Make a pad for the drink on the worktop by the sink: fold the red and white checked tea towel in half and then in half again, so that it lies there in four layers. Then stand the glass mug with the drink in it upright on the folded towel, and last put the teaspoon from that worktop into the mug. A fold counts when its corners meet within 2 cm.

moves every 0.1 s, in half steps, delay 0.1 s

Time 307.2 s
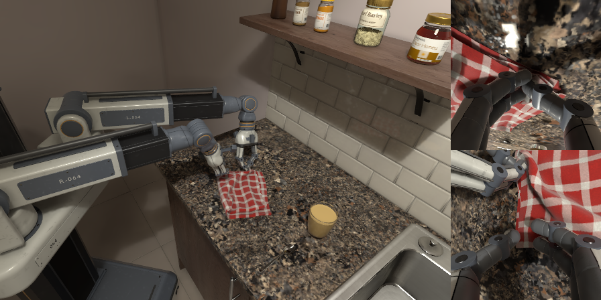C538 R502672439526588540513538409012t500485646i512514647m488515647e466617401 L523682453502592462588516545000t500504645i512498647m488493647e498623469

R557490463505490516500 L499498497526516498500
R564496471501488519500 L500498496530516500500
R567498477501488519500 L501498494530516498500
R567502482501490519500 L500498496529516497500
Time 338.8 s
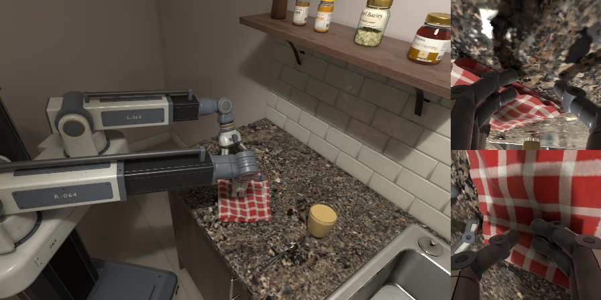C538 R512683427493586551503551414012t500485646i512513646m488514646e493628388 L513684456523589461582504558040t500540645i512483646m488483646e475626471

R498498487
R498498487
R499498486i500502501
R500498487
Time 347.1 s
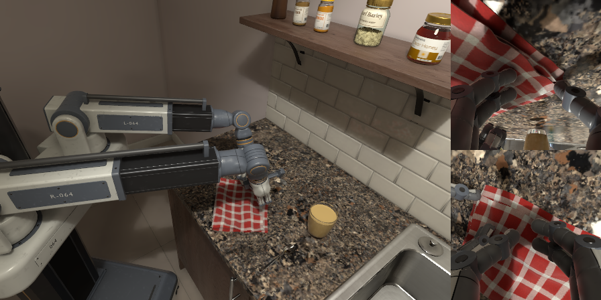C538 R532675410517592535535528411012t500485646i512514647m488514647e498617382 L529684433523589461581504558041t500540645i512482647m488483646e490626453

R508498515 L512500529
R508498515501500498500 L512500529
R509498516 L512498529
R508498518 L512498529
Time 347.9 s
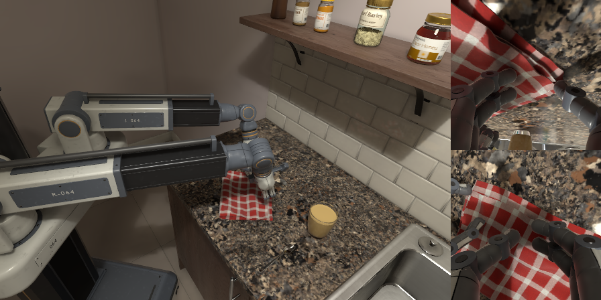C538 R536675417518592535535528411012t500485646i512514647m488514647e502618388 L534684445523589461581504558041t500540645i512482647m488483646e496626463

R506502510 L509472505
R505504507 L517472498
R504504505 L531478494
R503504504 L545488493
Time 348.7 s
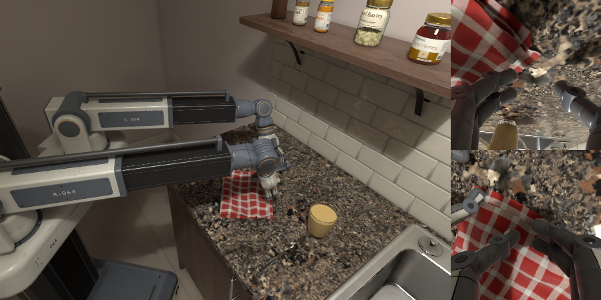C538 R539678420517592536535528411012t500485646i512514647m488514647e504620391 L550679444523589461581504558041t500540645i512482647m488483646e511622462

L506496497
hold
hold
R491502500 L495508497
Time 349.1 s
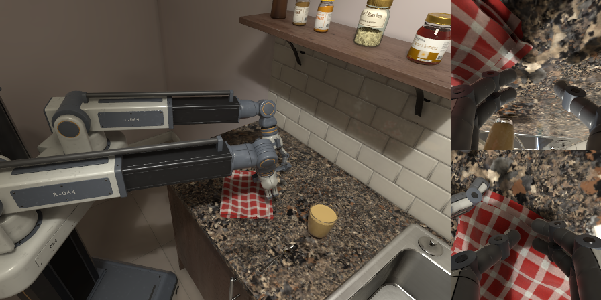C538 R539678420518592536535528411012t500485646i512514647m488514647e504620391 L551679443523589461581504558041t500540645i512482647m488483646e512622462

R487508500 L494520494
R488510500 L494520494
R493508501 L495514497
R496508500 L496508498
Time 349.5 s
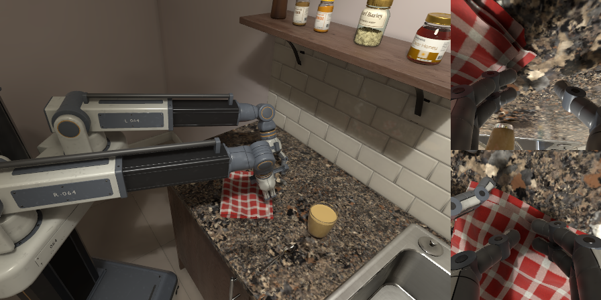C538 R537680420518592536535528411012t500485646i512514647m488514647e503622391 L550684442523589461581504558041t500540645i512482647m488483646e511626461

R496508498 L498504499
R496508498
R497508496 L498500499
R497504494
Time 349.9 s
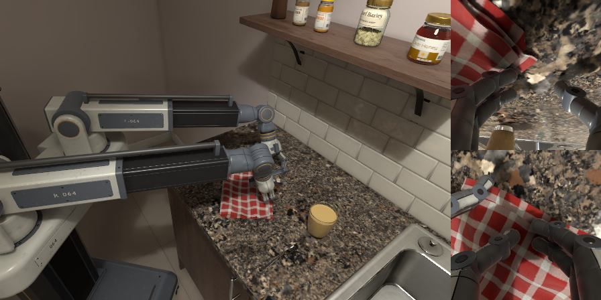C538 R537683420518592536535528411012t500485646i512514647m488514647e502624391 L550684442523589461581504558041t500540645i512482647m488483646e511627461

R494500490
R493498487
R494498485
R494498485
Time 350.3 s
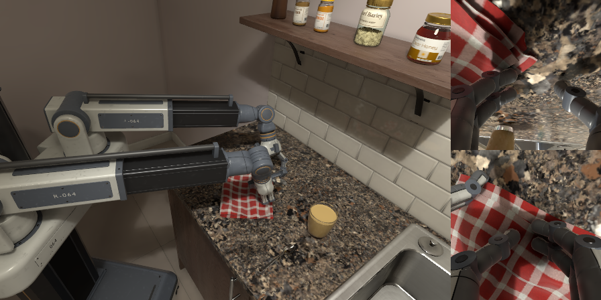C538 R536683418518592536535528411012t500485646i512514647m488513646e502625389 L550684442523589461581504558041t500540645i512482647m488483646e511627461

R492498486m500501500
R493498487
R493498487
R493498487
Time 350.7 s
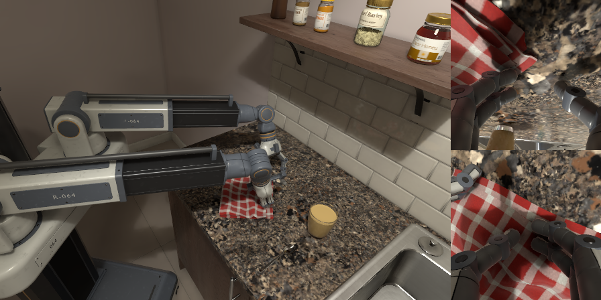C538 R535683415518592536535528411012t500485646i512514647m488513646e500625386 L550684442523589461581504558041t500540645i512482647m488483646e511627461

R493496487
Rm500502501
R497498496
hold
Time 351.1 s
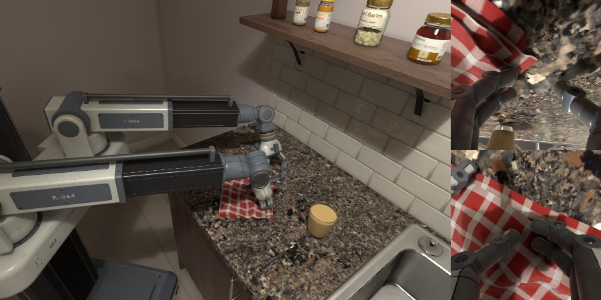C538 R534683413518592536535528411012t500485646i512514647m488514647e500625385 L550684442523589461581504558041t500540645i512482647m488483646e511627461

hold
R498484499 L501486503
R498470499 L503474504
R501466503502504501500 L502470505
R505470507504510500500m500499500 L498474508
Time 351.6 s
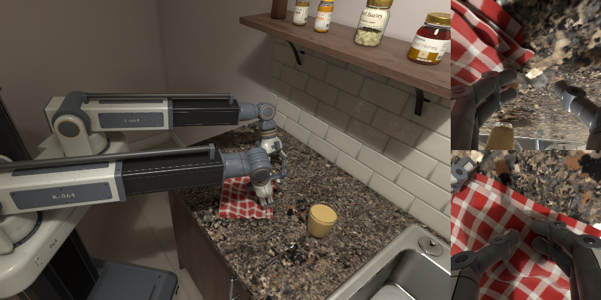C538 R535679413518592536534528410012t500485646i512514647m488515647e500621385 L551681443523589461581504558041t500540645i512482647m488483646e512624462

R509480512509520500500 L496482511
R513490514513528500500 L494490511
R514494517516530500500 L493494512
R514496517516530500500 L492496514
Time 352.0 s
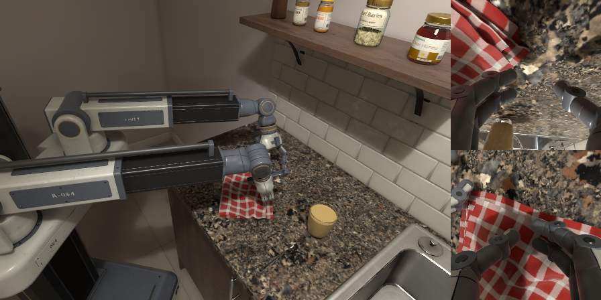C538 R538676417524589540517536408012t500485646i512514647m488514647e499620386 L550679446523589461581504558041t500540645i512482647m488483646e511622464

R514496517516530500500 L492496514
R515496518516532500500 L492496514
R515494519516532500500 L492496514
R515494519516532500500 L492496514
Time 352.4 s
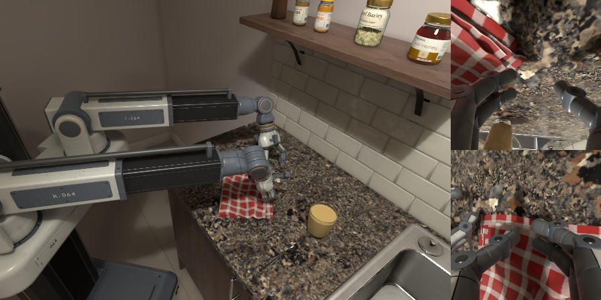C538 R542676421533584543496547412012t500485646i512514647m488514647e497623387 L549678449523589461581504558041t500540645i512482647m488483646e510622467

R513496518516530500500 L492496514
R515498519514528499500 L492496514
R517498527510520499500 L493498510
R519500536504510500500 L493500508
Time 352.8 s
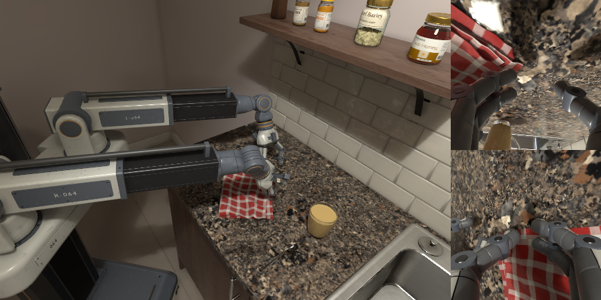C538 R546676426542579544479555419012t500485646i512514647m488514647e496625391 L548678452523589461581504558041t500540645i512482647m488483646e509622469

R521502541 L493502508
R520506538 L494502506
R514510533501500498500 L494502503
R510512524 L495500502
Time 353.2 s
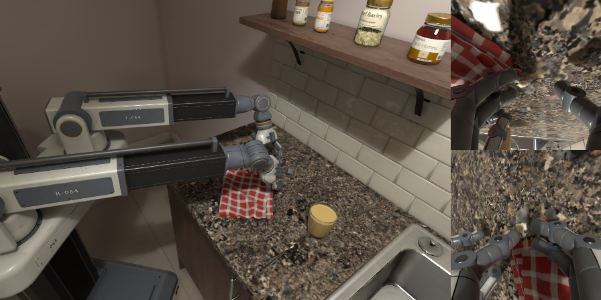C538 R550678434543579544478556420012t500485646i512514647m488514647e501627399 L547680453523589461581504558041t500540645i512482647m488483646e508623470

R505506512 L496500500
hold
hold
hold
L498496499
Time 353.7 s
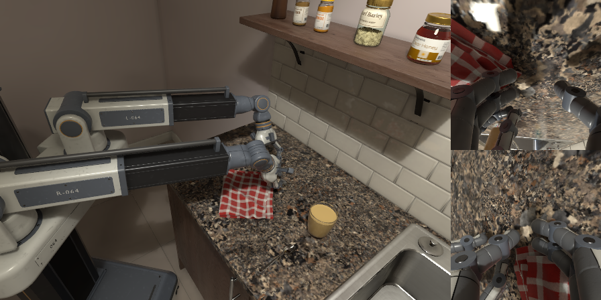C538 R551679436543579544478556420012t500485646i512514647m488514647e502628400 L547680454523589461581504558041t500540645i512482647m488483646e508623471

hold
hold
R496496498
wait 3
R498506499 L492504498
R496514498 L488512498
R496514500 L492514498
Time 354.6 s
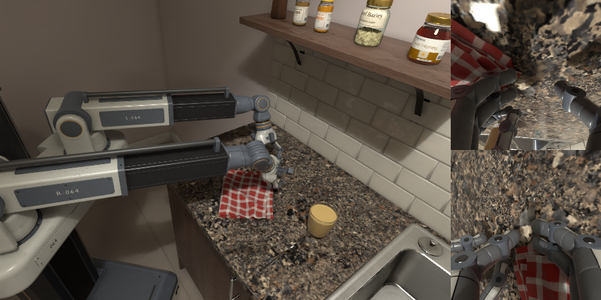C538 R551680436543579544478556420012t500485646i512514647m488514647e501629400 L546681453523589461581504558041t500540645i512482647m488483646e507624470

R496508500 L496512498
R498506499 L498508499
R498504499 L498506499
L501502498
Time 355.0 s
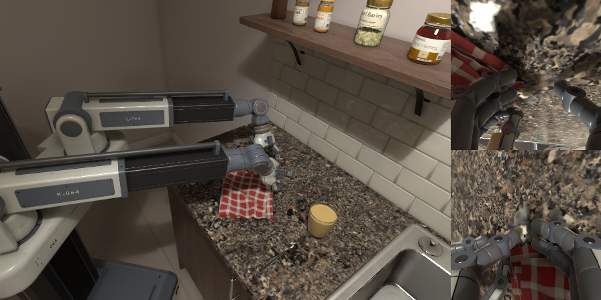C538 R551683436543579544478556420012t500485646i512514647m488514647e501631400 L545684453523589461581504558041t500540645i512482647m488483646e507627470

L505500498
R498498499 L507500499
L507500499
L508500498
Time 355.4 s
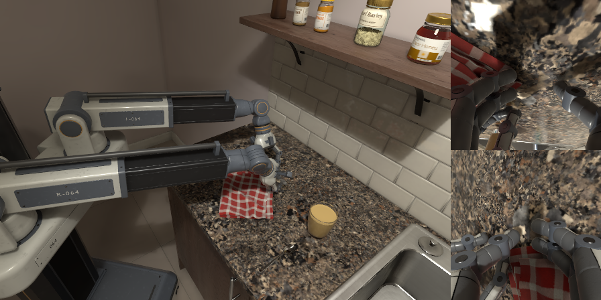C538 R551683436543579544478556420012t500485646i512514647m488514647e501631400 L547684453523589461581504558041t500540645i512481647m488483646e509627471

L508500498
L508500498i500500501
L508500498
Rm500501500 L508500498
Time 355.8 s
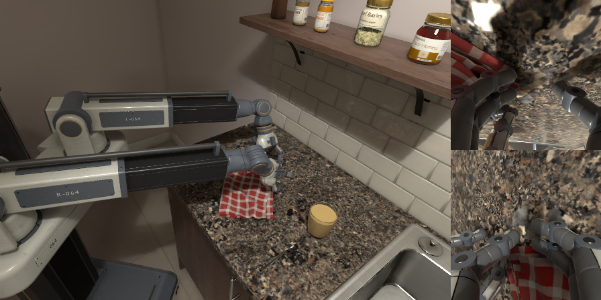C538 R551683436543579544478556420012t500485646i512514647m488513647e501631400 L548684453523589461581505558041t500540645i512481647m488483646e511627471

L507500499
hold
hold
Li500501500
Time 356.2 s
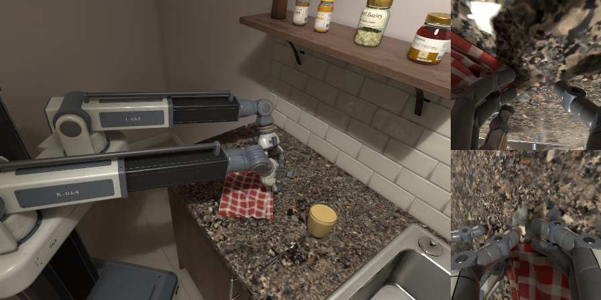C538 R551683436543579544478556420012t500485646i512514647m488514647e501631400 L550684453523589461581505558042t500540645i512480648m488483646e512627471

hold
R498494499 Li500500501
R498482499 L498490499i500500501
R496468498 L496480500
R485466499498498499500 L484476500
R469472499497492501500 L472478501i500500499
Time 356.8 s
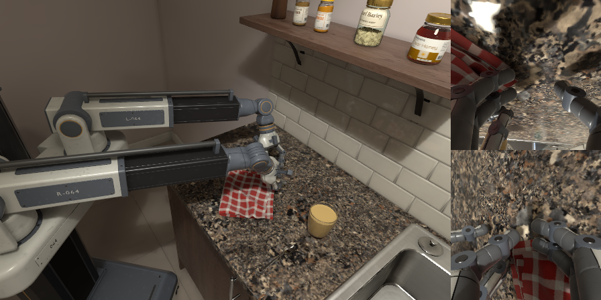C538 R551679436543579544478556420012t500485646i512514647m488514647e500627400 L549682453523589461581504558042t500540645i512480649m488483646e510624471

R452480497497488501500 L461486501
R441488495496486500500 L455494503
R436494497496484500500 L453498502
R440498497497484501500 L456500501
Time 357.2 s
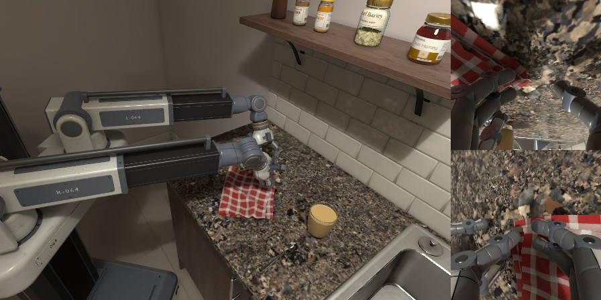C538 R540676435539580545485554417012t500485646i512514647m488514647e492624398 L541680454524589461581504558042t500540645i512480648m488483646e502623471

R455504498498488499500 L466506500
R471512498 L476512498
R487516500 L488514498
R494516499 L494512499
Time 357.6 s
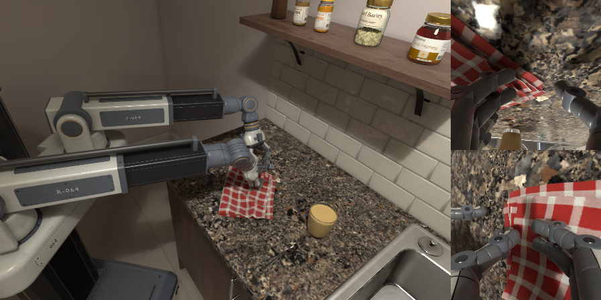C538 R532678435536581547492553415012t500485646i512514647m488514647e486627397 L535682454523589461581504558042t500540645i512480648m488483646e496625470

R498514499 L498510499
R498512499 L498506499
R497510496
R498508495
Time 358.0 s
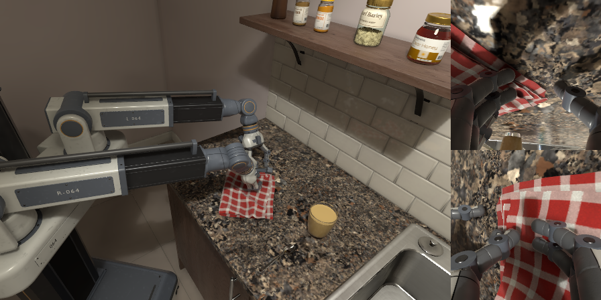C538 R531682435536581547491553415012t500485646i512514647m488514647e486629397 L535684454523589461581504558042t500540645i512480647m488483646e496627471

R498504492
R497500489
R497498485
R497498485
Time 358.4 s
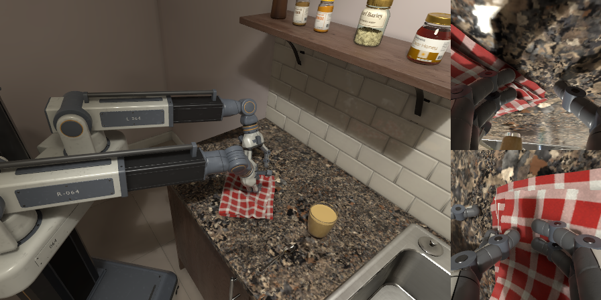C538 R531683433536581547491553415012t500485646i512514647m488513646e486630395 L535684454523589461581504558042t500540645i512480647m488483646e497627471

R496498486
R496498486
R497498485
R499496486m500502500
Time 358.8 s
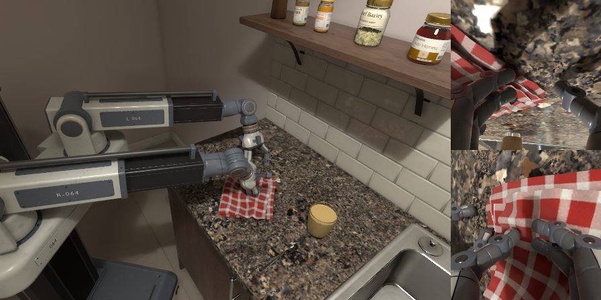C538 R531683430536581547491553415011t500485646i512514647m488513646e485630393 L535684454523589461581504558042t500540645i512480647m488483646e497627471

hold
R499498497m500503501
R498498499
hold
R498494499
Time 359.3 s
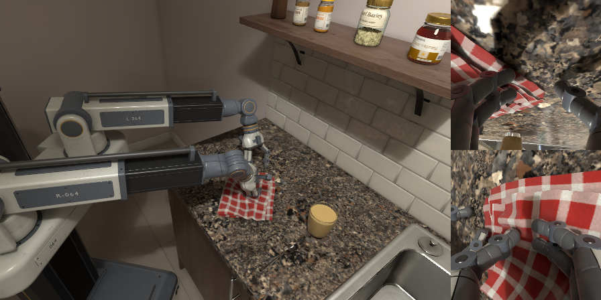C538 R531683429536581547491553415012t500485646i512514647m488514646e485630392 L535684454523589461581504558042t500540645i512480647m488483646e497627471

R498482499 L500492500
R498468499 L500482500
R496458498m500499500 L501472498
R494458494499498502500 L502470496
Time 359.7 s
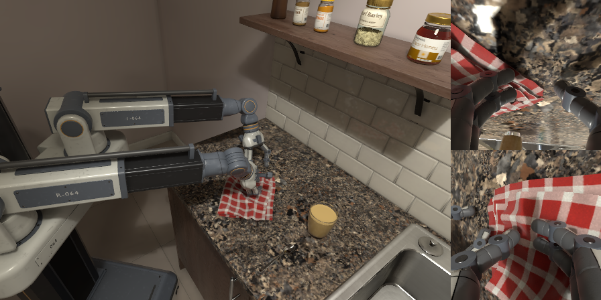C538 R531678429536581547491553415013t500485646i512514647m488515647e485625392 L535682454523589461581504558042t500540645i512480648m488483646e497624471

R490464481493490505500 L502474492
R481474467487482511500 L504480489
R476480457483478514500 L506484485
R472486451482476515500 L507486483
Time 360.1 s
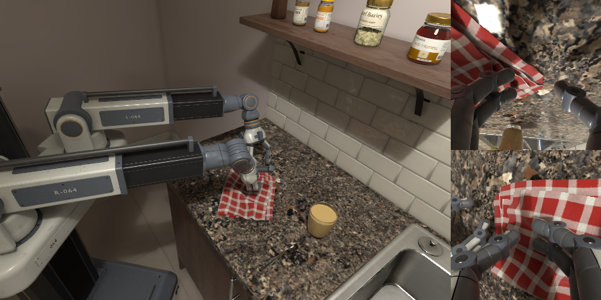C538 R528672424528585544496547412012t500485646i512514647m488514647e488618388 L536678452523589461581504558042t500540645i512480648m488483646e498621469

R472488451481476517500 L508488481
R472490451481476517500 L507490479
R478492456484482512500 L508492477
R482494463492490507500 L506494476
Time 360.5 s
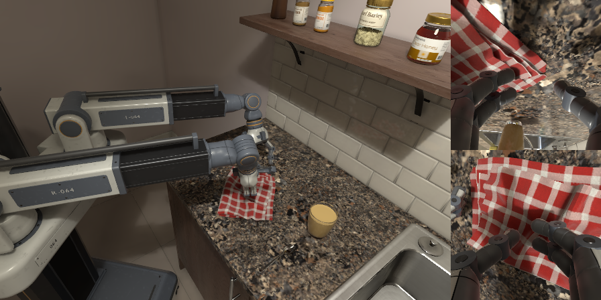C538 R522670413510593536508535407012t500485646i512514647m488514647e492613384 L538676448523589461581504558042t500540645i512480648m488483646e500619465

R485498469495494504500 L508496473
R489500474 L506498472
R493500483 L503498481
hold
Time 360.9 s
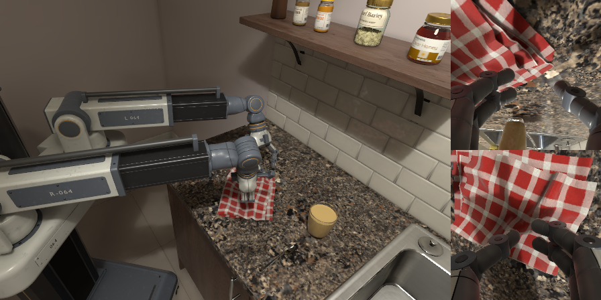C538 R519670407507594533510532406012t500485646i512514647m488514647e491613380 L540676443523589461581504558042t500540645i512480648m488483646e501619461

L498498499
hold
hold
hold
R482504499 L497500494
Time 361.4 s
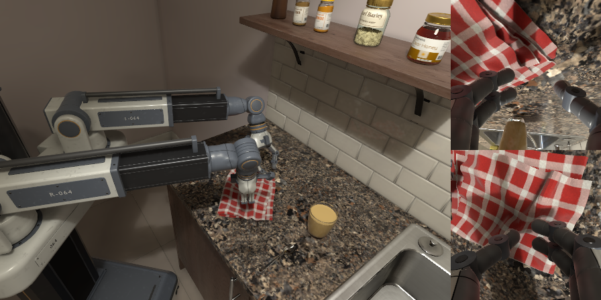C538 R519671406507594533510532406012t500485646i512514647m488514647e491613380 L540676443523589461581504558042t500540645i512480648m488483646e501620461

R464512499501500503500 L499502486
R451518498502500505500 L497502480
R447520496502500505500 L497502480
R455522496 L498506483
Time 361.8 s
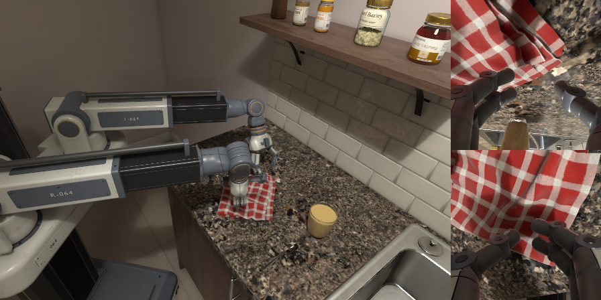C538 R510674406504594534509533406012t500485646i512514647m488514647e484616379 L540677439523589461581504558042t500540645i512480648m488483646e501621458

R465524497501498503500 L499508486
R480526498 L499508490
R491526500 L498510495
R496526500 L499510497
